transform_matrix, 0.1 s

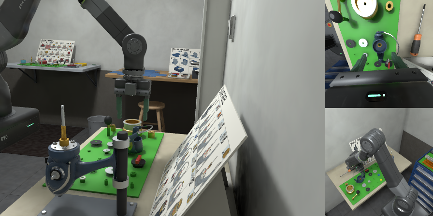R 533 70 123, 0 -1 -100, 100 4 0, 74. Base. Camera 747 -768 373, -13 96 -25, 99 15 5
matrix: -0.045 0.999 -0.003 0.533 0.999 0.045 -0.005 0.070 -0.005 -0.003 -1.000 0.123; gripper: 0.074
base: 0.000 0.000 0.000

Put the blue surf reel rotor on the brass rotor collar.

matrix: -0.044 0.999 -0.001 0.535 0.999 0.044 0.001 0.077 0.001 -0.001 -1.000 0.107
